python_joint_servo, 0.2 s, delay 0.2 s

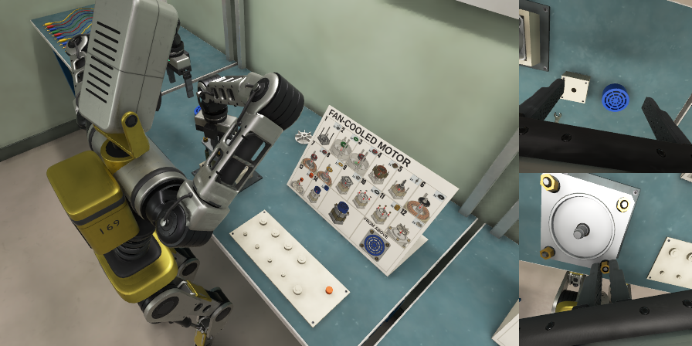R joints 133 6 -111 111 -51 64 61, 297 31 180, 0 0 -100, 46 -89 0, 12. L joints 126 75 -105 115 108 -104 41, 352 334 226, 0 -1 -100, 0 100 -1, 110. Torso joints 430. Base. Camera -79 -614 863, 43 53 -73, 77 -64 0
right.servo_j([2.327, 0.103, -1.942, 1.944, -0.896, 1.118, 1.058])
right.gripper.move(0.012)
left.servo_j([2.206, 1.304, -1.826, 2.010, 1.879, -1.819, 0.724])
left.gripper.move(0.110)
torso.move(0.430)
base.move(0.000, 0.000, 0.000)

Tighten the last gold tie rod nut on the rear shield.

right.servo_j([2.502, 0.022, -2.088, 1.946, -0.689, 0.978, 1.815])
right.gripper.move(0.007)
left.servo_j([2.206, 1.303, -1.825, 2.010, 1.880, -1.820, 0.724])
